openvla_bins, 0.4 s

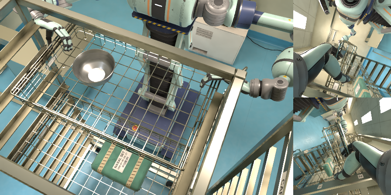R -352 -200 1068, 20 93 31, 92 -7 -39, 73, tips 15 3 124, 21 91 125, 4 91 125, -13 91 122. L 236 -17 957, -72 50 49, 61 79 8, 73, tips 15 -3 124, 21 -92 126, 4 -91 125, -13 -91 121. Camera 2044, 0 -50 -87

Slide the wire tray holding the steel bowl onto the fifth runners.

125 133 126 128 128 128 194 128 128 128 128 128 128 128 128 128 128 128 128 125 134 125 128 128 129 193 128 128 128 128 128 128 128 128 128 128 128 128
